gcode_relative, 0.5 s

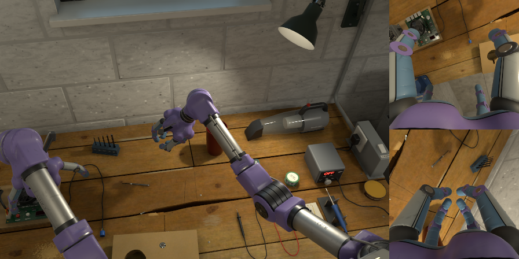R 862 -250 1056, 42 32 -85, 73 -68 10, 24, tips 0 -22 179, 22 0 179, 0 22 178, -22 0 179. L 827 196 1199, 15 -9 -98, -15 -99 6, 195, tips 0 110 179, 110 0 179, 0 -110 179, -110 0 179. Camera 82 291 2154, 50 -45 -74, -66 -75 1

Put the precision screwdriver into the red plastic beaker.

T1 G91 G1 X18.5 Y128.7 Z-13.2 A13.1 B-7.6 C-0.7 S24.4
